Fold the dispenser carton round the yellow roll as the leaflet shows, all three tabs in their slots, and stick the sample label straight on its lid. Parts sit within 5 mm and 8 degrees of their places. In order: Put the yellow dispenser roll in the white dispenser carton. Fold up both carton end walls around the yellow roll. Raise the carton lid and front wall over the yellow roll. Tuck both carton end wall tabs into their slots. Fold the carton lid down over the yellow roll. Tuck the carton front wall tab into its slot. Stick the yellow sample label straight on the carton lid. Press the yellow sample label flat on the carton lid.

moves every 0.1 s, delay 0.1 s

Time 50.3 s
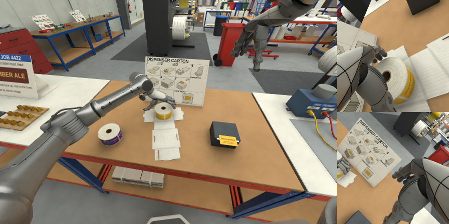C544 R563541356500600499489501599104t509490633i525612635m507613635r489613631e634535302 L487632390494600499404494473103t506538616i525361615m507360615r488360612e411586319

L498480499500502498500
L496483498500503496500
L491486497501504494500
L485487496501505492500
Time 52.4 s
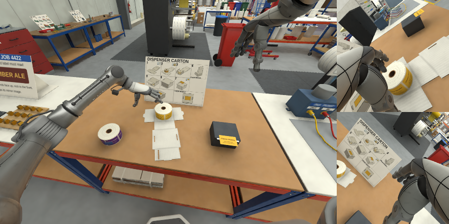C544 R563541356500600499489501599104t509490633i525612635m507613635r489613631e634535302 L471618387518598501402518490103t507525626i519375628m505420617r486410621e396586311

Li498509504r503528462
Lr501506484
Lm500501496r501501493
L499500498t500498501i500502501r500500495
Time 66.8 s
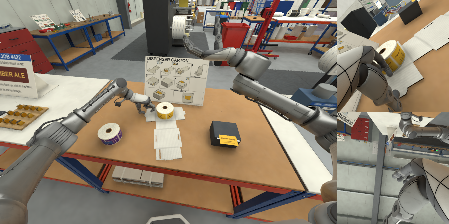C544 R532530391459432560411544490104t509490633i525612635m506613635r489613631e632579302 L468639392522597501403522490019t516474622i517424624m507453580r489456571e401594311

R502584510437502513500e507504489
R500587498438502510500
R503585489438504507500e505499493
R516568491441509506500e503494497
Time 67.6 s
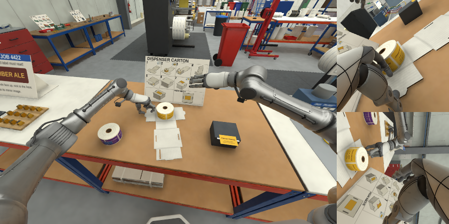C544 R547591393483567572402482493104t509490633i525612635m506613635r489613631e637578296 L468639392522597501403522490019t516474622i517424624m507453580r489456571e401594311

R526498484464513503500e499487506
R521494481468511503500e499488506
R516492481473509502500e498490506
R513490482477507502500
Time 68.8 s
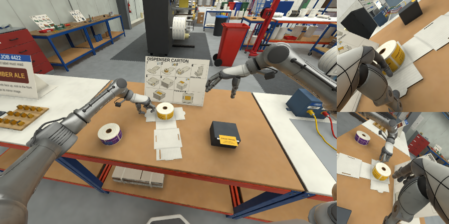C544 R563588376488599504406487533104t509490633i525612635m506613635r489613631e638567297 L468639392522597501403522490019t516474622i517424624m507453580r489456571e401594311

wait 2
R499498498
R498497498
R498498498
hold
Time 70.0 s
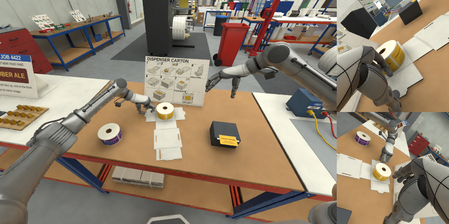C544 R562588375488599504406487533104t509490633i524612635m506607635r489611631e638567297 L468639392522597501403522490019t516474622i517424624m507453580r489456571e401594311

Ri493500499m501448453r500437454
Rm502468454r501461446
Rr502486463
hold
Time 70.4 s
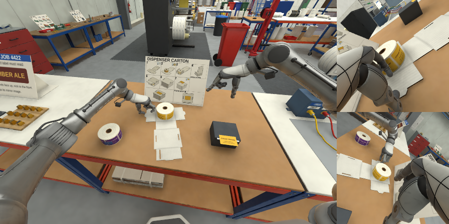C544 R562588375488599504406487533072t509490633i517608635m507548586r488544583e638567297 L468639392522597501403522490019t516474622i517424624m507453580r489456571e401594311

Rm500500497r501499493
R498500499t501504501i500501500r500501495
R495504501501498500500t501507501i499497500
R491508504501497501500t502510501i500494500
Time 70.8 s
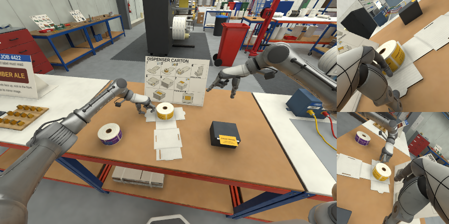C544 R562588375488599504406487533069t509492634i517608636m507547580r489543572e638567297 L468639392522597501403522490019t516474622i517424624m507453580r489456571e401594311

R487514508500495501500t502510500i500491500
R484518510500494501500t502510500i500490500
R483520510501494502500t502509497i500490496
R483520509501494502500t502509494i500490493
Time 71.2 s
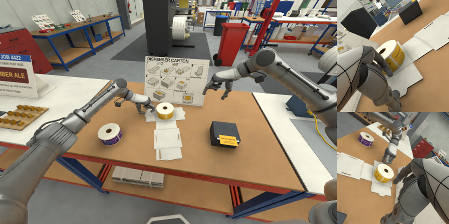C544 R557595379485599503404485525051t511505634i516596636m507547580r489544571e634572302 L468639392522598501403522490019t516474622i517424624m507453580r489456571e401594311

R483520509501493502500t503510491i500491491
R482520510501493502500t503510490i500491491
R482520509501494502500t502510493i500491494
R482520509501494501500t501506499i500501500
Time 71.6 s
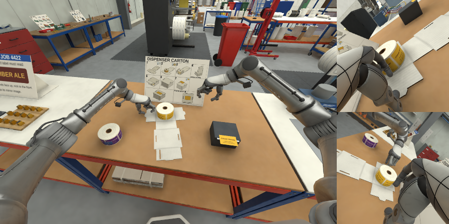C544 R549604384482598503403481515031t514518624i516583625m507547580r489544571e627579308 L468639392522598501403522490019t516474622i517424624m507453580r489456571e401594311

R482519509501493501500t500504502i501495499m500500499r500500499
R482519509501493502500t499495502i500498499m500499500r500499500
R482520508501494502500t500498498i500497498r500500501
R483521507501494502500t500500498i500498500m500500501r500500501
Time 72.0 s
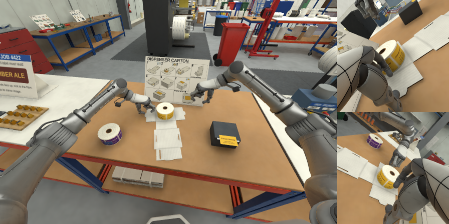C544 R542613388479598501402479505027t514520624i517578623m507547580r489543571e619585313 L468639392522598501403522490019t516474622i517424624m507453580r489456571e401594310

R485521507501494501500t500503498
R485521507501495501500t500504499
R485520508501497501500t501505500i500499500
R485520507500497501500t500506499i501493498m500500498r500500498
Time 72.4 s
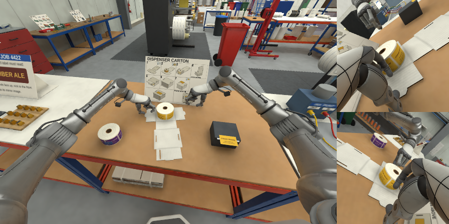C544 R535623392476597500403476497024t515522622i517577624m507547581r489543572e611589318 L468639392522598501403522490019t516474622i517424624m507453580r489456571e401594310

R484521506500497501500t501512498i502487496m500500496r500500497
R484522506500497501500t499500500i500500501m499500500r500500499
R486521507501498501500i499506502m500500502r500500501
R488518506501498501500t499495501i499508502m500500502
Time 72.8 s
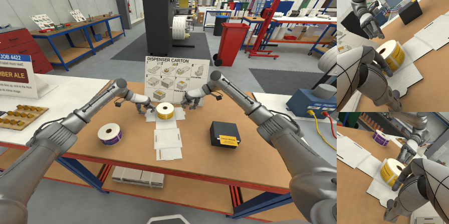C544 R529633395475597498404475493013t516529621i518571623m506547579r489543570e602593321 L468639392522597501403522490019t516474622i517424624m507453580r489456571e401594310

R490514504
R492510502500499500500
R496505500
hold
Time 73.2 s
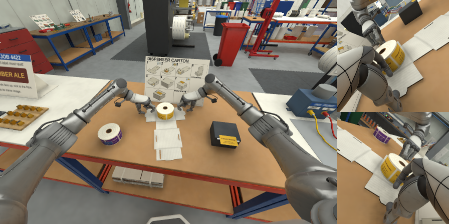C544 R525638397474596498404474491020t516526622i517576623m507547580r489543571e595595323 L468639392522597501403522490019t516474622i517424624m507453580r489456571e402594310

R500499498501500500500
hold
R500499499
R500499499500500499500 L498500499
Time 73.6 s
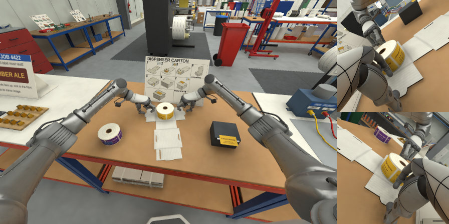C544 R525639397474596498404474490020t516526622i517576623m507547580r489543571e595596323 L468639392522597501403522490019t516474622i517424624m507453580r489456571e401594310

R499500499 L497501499
R499501499500500498500 L496501498
R499502499500500498500 L496502497
R499502498500500498500 L497502497
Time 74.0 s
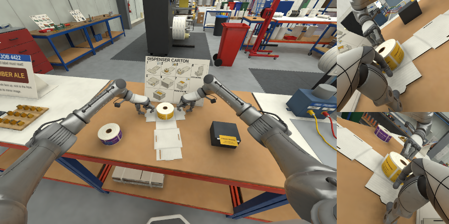C544 R525639397476597498403476490020t516526622i517576623m507547580r489543571e595596323 L467640392522597501403522490019t516474622i517424624m507453580r489456571e401594310

R499502498500500498500 L498502498
R499502499 L499501499
R500502499501500499500 L499502499
R500501499501500498500 L499503499
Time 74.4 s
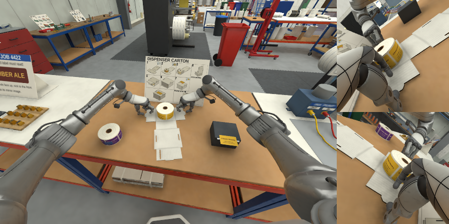C544 R524641397478598498403478490020t516526622i517576623m507547580r489543571e594596324 L466641392522597501403522490019t516474622i517424624m507453580r489456571e401595310

R500501498 L500503498
R499500498500500499500 L500502498
R499499498 L500502498
R498498499 L501501499
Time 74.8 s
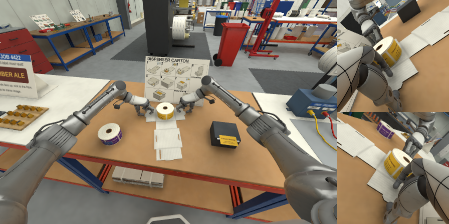C544 R525642397480598499403480490020t516526622i517576623m507547580r489543571e594596324 L466643392522597501403522490019t516474622i517424624m507453580r489456571e401595309

L501501499500500501500
R498499499 L502501499
R498499499 L502500499
R497499499 L503500499
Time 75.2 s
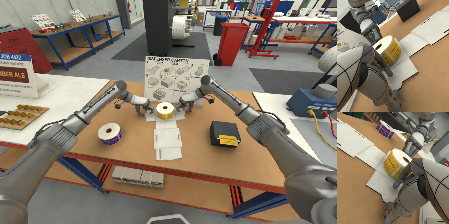C544 R524642397480598499403480490020t516526622i517576623m507547580r489543571e594596324 L466643392521598501403521490019t516474622i517424624m507453580r489456571e402595310

R497499499 L503500499
R497499498 L504500499
R496499498 L504500499
L503500499
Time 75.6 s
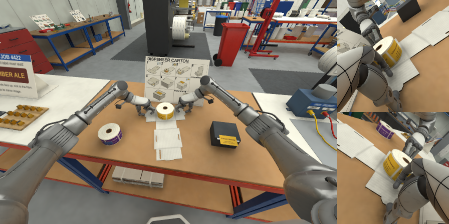C544 R523641397480598499403480490021t515524622i517576623m507547580r489543571e593596324 L467643392521598501403521490021t515476622i517424624m507453580r489456571e402595310

R497500499 L503500499
Rt501503500
Rt501504500
R498500499t501505500 Lt501496500
Rt501506500
Lt501495500
R498499499t501507500 L502500499
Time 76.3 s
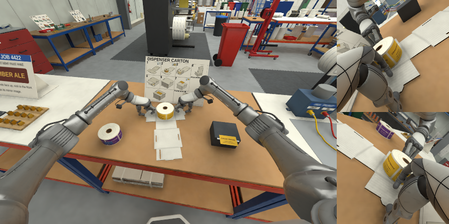C544 R522641397480598499402480490023t515523622i517576623m507547580r489543571e593596325 L468643392521598501403521490022t515477622i517424624m507453580r489456571e402595311

R498498499 L503498499t501494500
R497496499t501507499 L503497499
R497496499 L503496499t501494499
R499495498t500498500 L502495499t501495499
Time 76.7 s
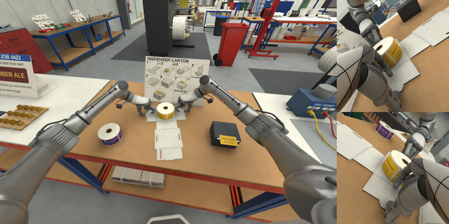C544 R522640397480598498403480490016t516529622i517575623m507547580r489543571e593595324 L468642392521598501403521490020t515475623i517424624m507453580r489456571e403595310

R500494498 L502494498
R500494499t499496500 L502493498
R499495499i499501500 L502494499
R499497499t500499500 Lt501496499
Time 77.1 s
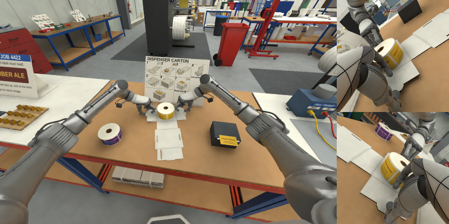C544 R522639397480598499403480490019t516526622i517575623m507547580r489543571e593595325 L469640392521598501403521490019t516474623i517424624m507453580r489456571e402595310

Ri499502500
hold
Ri499502501
R500499498
R502499498
R505499498500500499500
R507500498 Lt501497499
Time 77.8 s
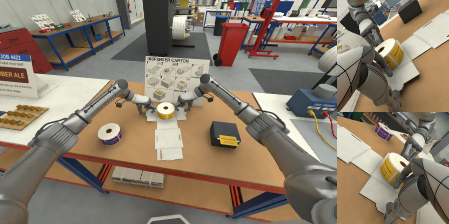C544 R522638397480598499403480490020t516525622i517576624m507547580r489543571e593595324 L469640392521598501403521490019t516474622i517424624m507453580r489456571e402594310

R509501497500501499500i500500499 Lt500500499
R508501497500501499500i500499499 Lt500503500
R505501497500501499500 Lt499504501
R502502498
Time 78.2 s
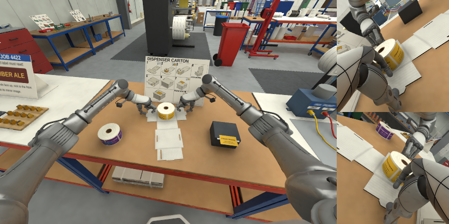C544 R525639396481598499402481491020t516525622i517577624m507547580r489543571e595595324 L469640392521598501403521490017t516472621i517424624m507453580r489456571e402594311

R501503499500500499500
R500504499
R500504499500500499500
R500504498
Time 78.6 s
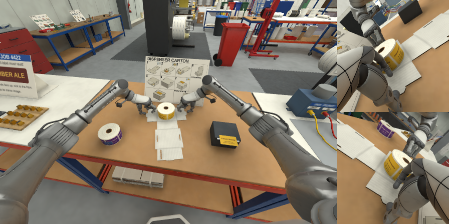C544 R526641396482598499402482491020t516525622i517576623m507547580r489543571e596595323 L469640392521598501403521490020t516475622i517424624m507453580r489456571e402594311

R500503498501500499500
hold
R499499499
R498499499
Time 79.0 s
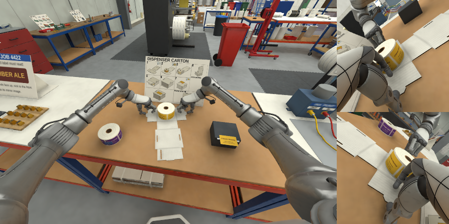C544 R526642396483599499402483491020t516526622i517576623m507547580r489543571e595596323 L469640392521598501403521490020t516475622i517424624m507453580r489456571e402594311

R497499499
R497499498
R497499498
R496499498
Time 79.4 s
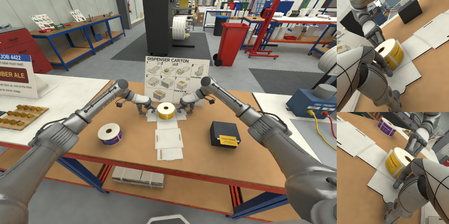C544 R525642396483599499402483491020t516525622i517576623m507547580r489543571e595596323 L469640392521598501403521490020t516475622i517424624m507453580r489456571e402594311

R495500498
R494500499
R495499499
R496500499
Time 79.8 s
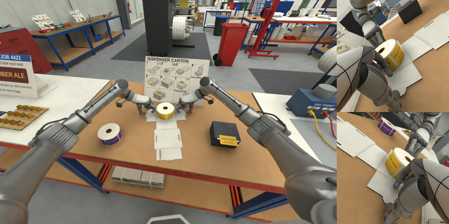C544 R524642396483599499402483491021t515524622i517576623m507547580r489543571e594596324 L469640392521598501403521490020t516475622i517424624m507453580r489456571e402594311

R497500498500500500500t500502500
hold
R498500499t500503500
Rt501504500
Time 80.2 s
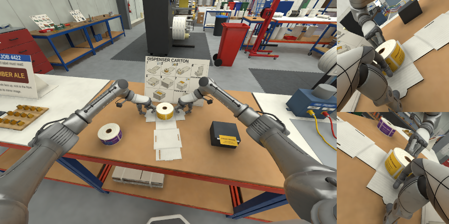C544 R523642396484599499402484491022t515523622i517576623m507547580r489543571e594596324 L469640392521598501403521490019t516475622i517424624m507453580r489456571e402594311

hold
L499499499
Rt501505500 L498499498
L495500497501501500500i499499499
L493500497
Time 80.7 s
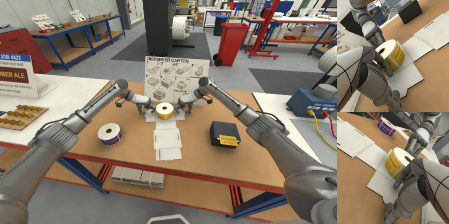C544 R522642396484599499402484491021t515524622i517576623m507547580r489543571e593596324 L469640392522598501403522490019t516475622i517424624m507453580r489456571e402594311

L493500497500501500500
L494501497
L496503498i500501501
L498504499
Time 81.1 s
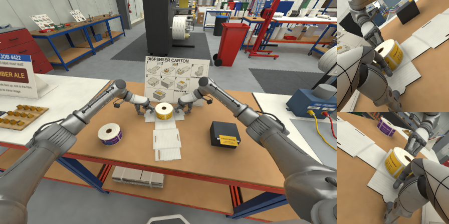C544 R522642396484599499402484491019t516526622i517576623m507547580r489543571e593596324 L466641391522598502403522492020t515475622i517423623m507453580r489456571e401595310

L500504499
L500503499
Rt500501500 L500502499
hold
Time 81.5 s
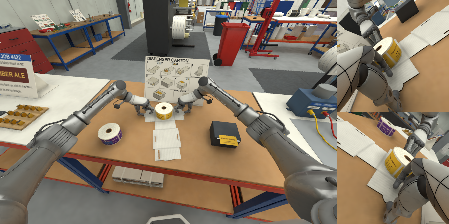C544 R522642396484599499402484491019t516527622i517576623m507547580r489543571e593596324 L466642391522598502403522492020t515475622i517424624m507453580r489456571e401595310

hold
L501500498
L502500498
Rt500500501 L503500499
Rt500500501 L504500499t500499500
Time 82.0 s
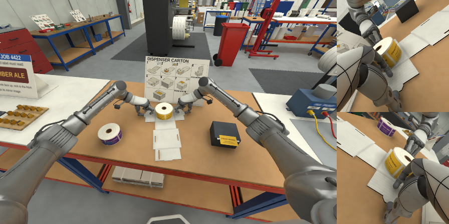C544 R522642396484599499402484491019t516526622i517576623m507547580r489543571e593596324 L466643391521598502403521492020t515475622i517424624m507453580r489456571e402595310

Rt500500501 L505500499
Rt500500499 L506500499
L507500499t501496500
L507500499t501494500
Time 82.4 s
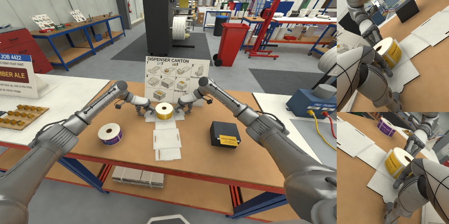C544 R522642396484599499402484491020t515525623i517576623m507547580r489543571e594596324 L467642392521598502403521491023t515478622i517424624m507453580r489456571e402595310

L507500499t501493500
L506501499t501492500
Rt501504500 Lt502491500
Lt502490499
